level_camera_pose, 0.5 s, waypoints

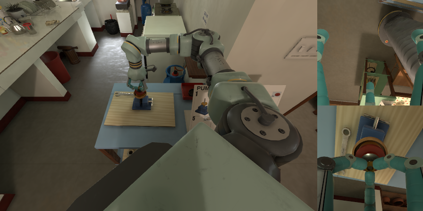R -106 502 501, 0 100 0, -26 0 -97, 12, tips 0 -14 132, 12 7 132, -13 7 132. L -434 235 70, 0 100 0, 75 0 66, 142, tips 0 82 147, 71 -41 147, -71 -41 147. Base. Head -41 53. Camera 663, 0 80 60, 100 0 0
R474626375500600500474500403012t500500500i500500500m500500500 L392559267500600500575500566142t500500500i500500500m500500500 B500500500 E500500

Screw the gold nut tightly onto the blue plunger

R474626376500600500400500496000t500504497i494497496m505495496
